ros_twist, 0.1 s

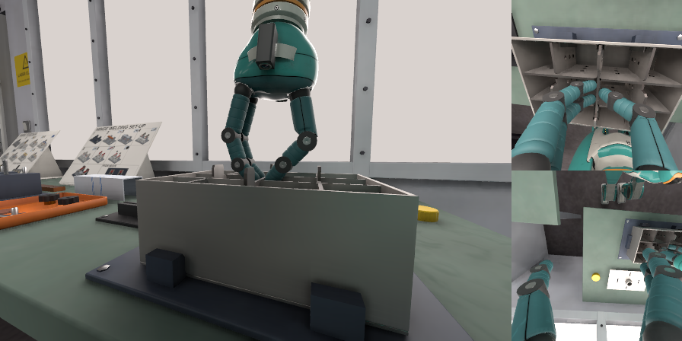R 318 -215 294, 0 0 -100, 0 100 0, 126, tips 0 -75 146, 12 74 147, -12 74 147. L 380 47 98, 1 10 -99, -13 -99 -10, 3, tips 0 12 144, 12 -8 147, -12 -8 146. Base. Head 11 4. Camera 185 18 117, 98 19 -8, 19 -98 0

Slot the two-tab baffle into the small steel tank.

right_twist: {linear: {x: 0.000, y: 0.000, z: 0.000}, angular: {x: 0.00, y: 0.00, z: 0.00}}
right_gripper: {position: 0.126}
right_thumb: {thumb_x: 0.000, thumb_y: 0.000, thumb_z: 0.000}
right_index: {index_x: 0.000, index_y: 0.000, index_z: 0.000}
right_middle: {middle_x: 0.000, middle_y: 0.000, middle_z: 0.000}
left_twist: {linear: {x: 0.036, y: -0.016, z: 0.173}, angular: {x: 0.00, y: 0.00, z: 0.00}}
left_gripper: {position: 0.029}
left_thumb: {thumb_x: 0.000, thumb_y: 0.098, thumb_z: 0.010}
left_index: {index_x: 0.000, index_y: -0.090, index_z: -0.001}
left_middle: {middle_x: 0.000, middle_y: -0.090, middle_z: -0.001}
cmd_vel: {linear: {x: 0.000, y: 0.000}, angular: {z: 0.00}}
head: {pan: 0.00, tilt: 0.00}
